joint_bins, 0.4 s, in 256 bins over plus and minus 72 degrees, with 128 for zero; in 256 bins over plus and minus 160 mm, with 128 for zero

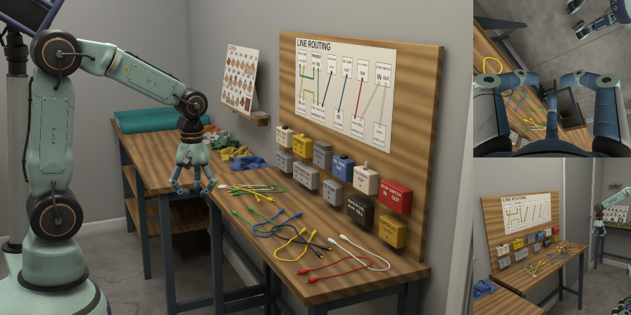R joints 4 -6 120 1 59 -118, 339 -21 219, 0 0 -100, -41 91 0, 34, tips 0 -29 133, 20 11 133, -20 11 133. Torso joints 280. Base. Camera -205 -1187 714, 48 83 -29, 86 -51 -2

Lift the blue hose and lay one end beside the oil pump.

128 129 127 128 128 128 45 128 131 128 127 127 128 129 127 128 128 148 130 127
